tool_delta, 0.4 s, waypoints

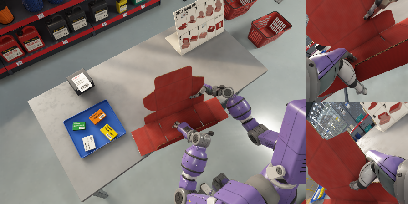R 282 1145 620, -88 26 -41, -37 18 91, 52, tips 15 13 124, 21 80 125, 4 81 125, -13 80 122. L 247 1218 392, -1 100 0, 54 0 -84, 96, tips 15 7 124, 21 -106 124, 4 -107 125, -13 -107 122. Base. Camera 1235, 5 90 43, 100 -6 0

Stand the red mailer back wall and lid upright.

R498511501500500504499t500500500i500500500m500500500r500500500 L501503511494500501500t500501499i500500500m502505502r500500500 B500500500
